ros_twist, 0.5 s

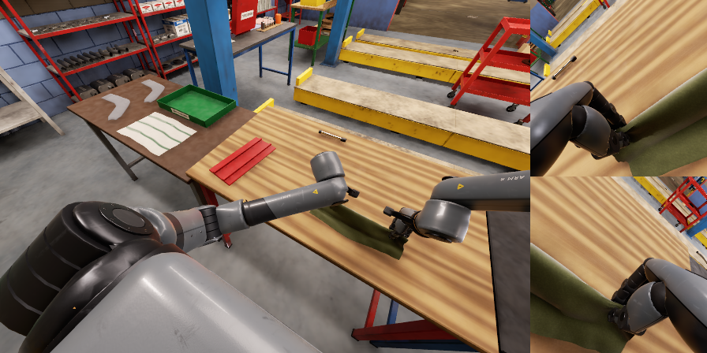R 547 -167 45, -14 1 -99, 99 -9 -14, 0, tips 17 35 123, 24 51 125, 6 49 126, -13 47 121. L 567 59 48, -14 0 -99, -99 9 14, 0, tips 17 -35 123, 24 -51 125, 6 -49 124, -14 -43 57. Base. Camera 116 41 621, 55 34 -76, 52 -85 0

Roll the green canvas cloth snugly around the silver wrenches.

right_twist: {linear: {x: 0.049, y: -0.002, z: -0.020}, angular: {x: 0.03, y: 0.32, z: 0.00}}
right_gripper: {position: 0.000}
right_thumb: {thumb_x: 0.000, thumb_y: 0.000, thumb_z: 0.000}
right_index: {index_x: 0.000, index_y: 0.000, index_z: 0.000}
right_middle: {middle_x: 0.000, middle_y: 0.000, middle_z: 0.000}
right_ring: {ring_x: 0.000, ring_y: 0.000, ring_z: 0.000}
left_twist: {linear: {x: 0.047, y: -0.002, z: -0.024}, angular: {x: 0.03, y: 0.34, z: 0.00}}
left_gripper: {position: 0.000}
left_thumb: {thumb_x: 0.000, thumb_y: 0.000, thumb_z: 0.000}
left_index: {index_x: 0.000, index_y: 0.000, index_z: 0.000}
left_middle: {middle_x: 0.000, middle_y: 0.000, middle_z: 0.000}
left_ring: {ring_x: 0.000, ring_y: 0.000, ring_z: 0.000}
cmd_vel: {linear: {x: 0.000, y: 0.000}, angular: {z: 0.000}}
